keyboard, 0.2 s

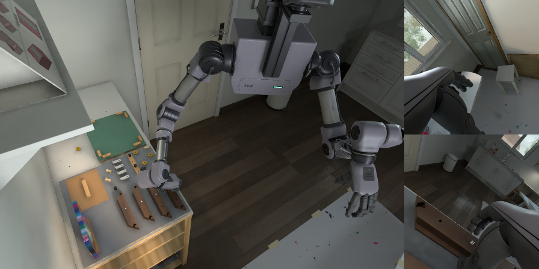R -72 1110 650, 3 100 2, 84 -4 54, 52, tips 15 13 124, 24 80 125, 5 80 125, -11 40 67, -27 38 60. L 521 706 406, 0 100 0, -3 0 100, 96, tips 15 12 123, 26 -105 124, 5 -106 125, -16 -106 122, -40 -102 103. Base. Camera 1142, 6 73 68, 100 -8 0

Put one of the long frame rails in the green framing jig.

R> f1
